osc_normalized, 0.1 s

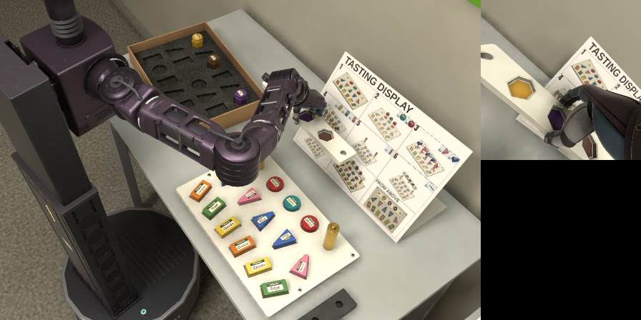R 460 -378 150, 0 0 -100, 98 -18 0, 50, tips 13 9 105, 19 71 105, 5 71 105, -9 36 48, -19 35 44. Base. Camera -304 -921 1119, 43 45 -78, 72 -69 0

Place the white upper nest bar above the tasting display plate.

[0.005, -0.109, -0.002, 0.000, 0.000, 0.000, 0.13, -0.002, -0.009, 0.006, 0.000, 0.000, 0.000, 0.000, 0.000, 0.000, 0.000, -0.001, -0.007, -0.001, 0.000, -0.008, 0.000, 0.000, 0.000]
